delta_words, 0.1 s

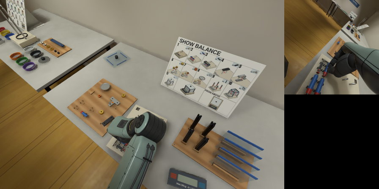R -103 586 203, 0 100 1, -86 0 51, 0, tips 19 47 149, 23 61 150, 8 54 76, -14 52 68. Base. Camera 661, -2 79 61, 100 3 0

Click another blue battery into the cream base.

R right 2 down 2 near 1 tipaway 0 open 1t500507498i501493498m500500501r500499500
